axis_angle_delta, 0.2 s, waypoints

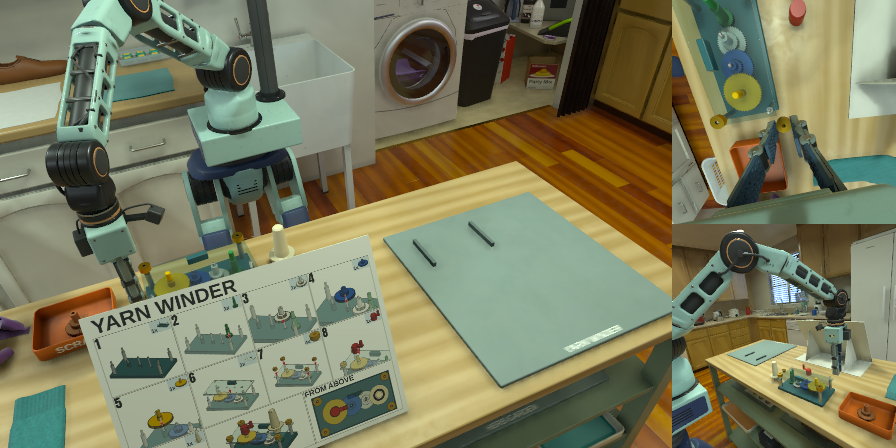R 529 -318 108, 0 0 -100, 99 12 0, 23. Base. Camera 1270 -192 740, -74 28 -61, 39 92 -6

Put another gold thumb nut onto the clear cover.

position: -1.0 0.8 0.8; rotation: 0.00 0.02 1.00 26.5; gripper: 1.4
base: 0.0 0.0 0.0
